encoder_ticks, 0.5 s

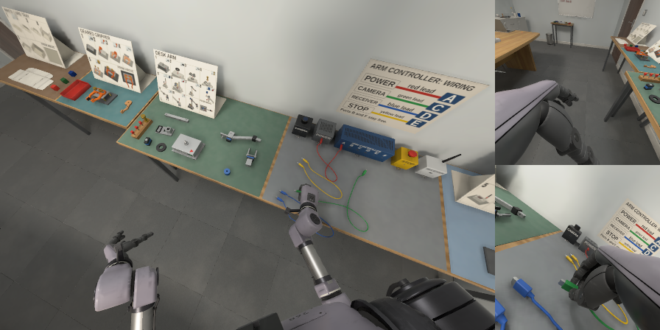R joints -28 0 102 -56 -36 74, 349 -341 855, 29 -18 -94, 74 -58 34, 4, tips 15 37 124, 21 57 125, 5 56 125, -12 42 56, -28 39 51. L joints -28 19 132 -13 -70 103, 367 370 993, 54 -29 -79, -28 -95 15, 96, tips 15 12 123, 26 -105 124, 5 -106 125, -16 -106 122, -40 -102 103. Torso joints 565. Base. Head -18 65. Camera 218 -19 1656, 40 -13 -91, -31 -95 0
1728,2048,3205,1410,1633,2891,4,15,37,124,21,57,125,5,56,125,-12,42,56,-28,39,51,1728,2263,3554,1901,1253,3225,96,15,12,123,26,-105,124,5,-106,125,-16,-106,122,-40,-102,103,565,0,0,2048,1843,2788

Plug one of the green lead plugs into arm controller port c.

1787,2058,3279,1683,1429,2863,0,19,70,107,20,39,117,5,40,116,-12,43,56,-28,40,51,1728,2262,3554,1901,1253,3224,96,15,12,123,26,-105,124,5,-106,125,-16,-106,122,-40,-102,103,565,0,0,2048,1844,2788
